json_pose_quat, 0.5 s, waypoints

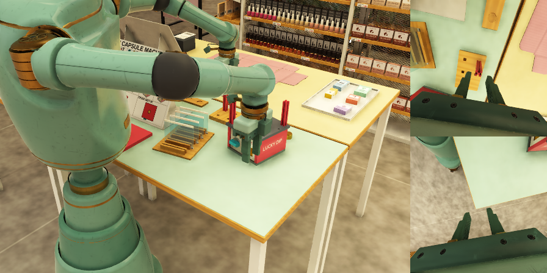R 507 -130 223, 0 0 -100, 61 80 0, 37. L 436 507 141, 0 0 -100, 58 82 0, 34. Base. Camera 437 -1048 831, -5 85 -52, 100 5 0
{"right": {"position": [0.507, -0.130, 0.223], "rotation": [0.001, 0.319, 0.948, -0.001], "gripper": 0.037}, "left": {"position": [0.436, 0.507, 0.141], "rotation": [0.002, 0.303, 0.953, 0.000], "gripper": 0.034}, "base": [0.000, 0.000, 0.000]}

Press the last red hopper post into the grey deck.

{"left": {"position": [0.436, 0.508, 0.096], "rotation": [0.000, 0.279, 0.960, -0.001]}, "base": [0.000, 0.000, -0.001]}
